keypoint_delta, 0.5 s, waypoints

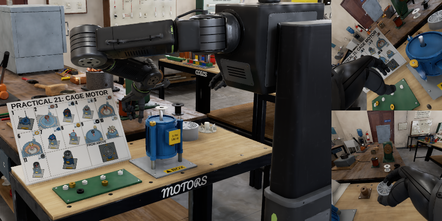R 200 390 1750, -68 71 -19, -28 0 96, 35, tips 13 15 104, 20 63 105, 5 63 105, -8 34 56, -18 33 50. L -106 431 1437, 0 100 0, 61 0 -80, 34, tips 12 -16 105, 20 -63 105, 6 -62 105, -8 -34 55, -18 -33 50. Base. Camera 1412, 0 27 96, 100 1 0

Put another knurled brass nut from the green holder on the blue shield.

R499500500502500495500500504t500500500m500499500r500500500l500500499 L442510444494500501507500499t500500500i500500500m500500500l500500500 B500500500
